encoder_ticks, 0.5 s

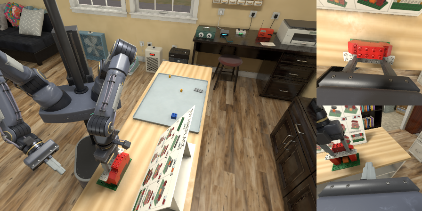R joints -19 41 -20 108 -66 -32 32, 577 -46 127, 61 59 -53, 69 -72 0, 0. L joints -1 49 14 76 -34 64 83, 563 139 87, 0 0 -100, 81 -59 0, 69. Torso joints 530. Base. Camera 1012 209 765, -72 22 -66, 29 96 0
1831,2519,1820,3281,1301,1685,2409,0,2037,2611,2208,2918,1656,2771,2988,69,530,0,0,2048

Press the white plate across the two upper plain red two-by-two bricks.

1830,2517,1819,3283,1301,1685,2409,1,2038,2605,2215,2916,1654,2782,2989,69,530,0,0,2048
